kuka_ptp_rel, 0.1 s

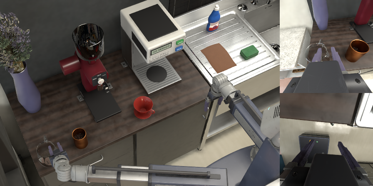R joints 0 2 12 0 -90 0, 464 -170 16, 0 0 -100, 0 -100 0, 80. L joints 59 111 108 56 -66 -74, 574 690 131, 86 -4 -51, -5 -100 0, 32. Torso joints 564. Camera -374 741 1856, 49 -27 -83, -47 -88 1

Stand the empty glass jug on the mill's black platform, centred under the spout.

L: PTP_REL {A1 -0.61, A2 1.8, A3 1.9, A4 -2.00, A5 0.16, A6 0.87}
